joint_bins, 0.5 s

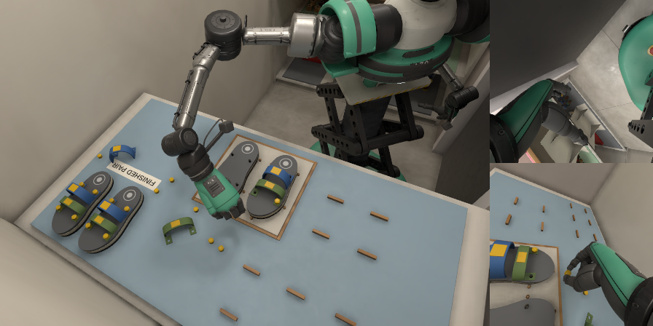R joints 74 111 -74 87 134 -64 -51, 360 -580 938, -6 16 -99, 94 35 0, 3, tips 16 34 125, 16 59 126, 7 44 68, -10 42 60, -21 41 54. L joints -51 -2 4 135 -19 -101 42, 11 275 653, -77 -19 -61, -25 -78 57, 96, tips 15 12 123, 21 -106 124, 4 -106 125, -13 -107 122, -28 -104 102. Torso joints 208. Base. Camera 705 -572 1596, -58 5 -81, 23 97 -10

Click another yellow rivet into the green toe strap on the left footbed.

132 131 124 137 135 101 88 0 128 128 128 128 128 128 128 128 128 128 128 128 128 128 128 128 128 128 128 128 128 128 255 128 128 128 128 128 128 128 128 128 128 128 128 128 128 128 128 128 128 128
